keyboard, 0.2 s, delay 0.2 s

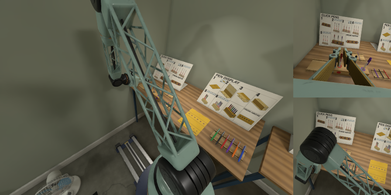R 16 510 824, 72 38 58, 63 -1 -77, 10. Camera 684, 0 67 74, 100 0 0

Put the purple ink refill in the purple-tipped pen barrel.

> d5 r7 s1 k1 j1
